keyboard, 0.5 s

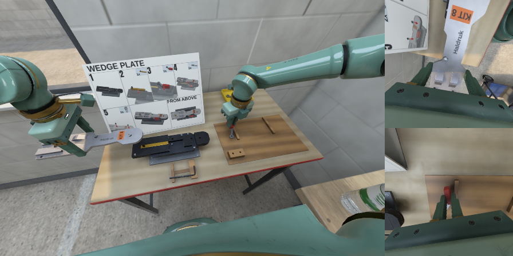R 171 433 362, 0 100 0, 91 0 41, 12. L -332 337 212, 0 100 0, 19 0 -98, 74. Base. Head -10 52. Camera 479, 0 79 62, 100 0 0

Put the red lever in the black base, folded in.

R> a68 r59 s45 e38 x12 L> x10
